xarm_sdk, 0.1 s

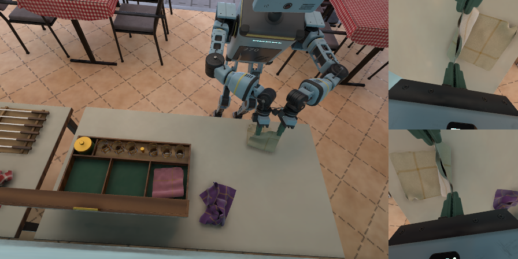R 672 -42 114, 37 7 -92, 93 0 37, 2. L 664 73 113, 37 -7 -93, -93 0 -37, 2. Base. Camera 1213 -401 1022, -50 3 -86, -6 100 6
right.set_servo_cartesian([672.3, -41.6, 113.6, 157.9, -3.8, 91.8])
right.set_gripper_position(16)
left.set_servo_cartesian([664.3, 72.7, 112.8, -158.1, -3.7, -91.3])
left.set_gripper_position(19)
base.move(0.0, 0.0, 0.0)

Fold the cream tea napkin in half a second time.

right.set_servo_cartesian([667.3, -42.0, 107.8, 157.9, -3.8, 91.8])
right.set_gripper_position(0)
left.set_servo_cartesian([659.9, 72.6, 107.3, -158.0, -3.6, -91.3])
left.set_gripper_position(44)
